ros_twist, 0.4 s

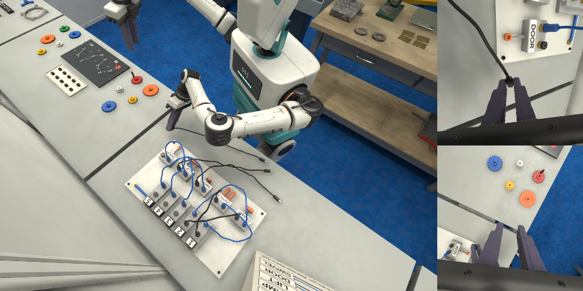R 477 -302 1221, 9 -9 -99, -76 -65 -1, 27. L 465 -82 933, 53 10 -84, 72 48 51, 14. Base. Camera 527 524 1767, -23 -44 -87, -89 45 0

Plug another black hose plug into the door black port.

right_twist: {linear: {x: 0.000, y: 0.000, z: 0.000}, angular: {x: 0.00, y: 0.00, z: 0.00}}
right_gripper: {position: 0.027}
left_twist: {linear: {x: 0.020, y: 0.092, z: 0.038}, angular: {x: 0.64, y: 0.22, z: 0.00}}
left_gripper: {position: 0.000}
cmd_vel: {linear: {x: 0.000, y: 0.000}, angular: {z: 0.000}}
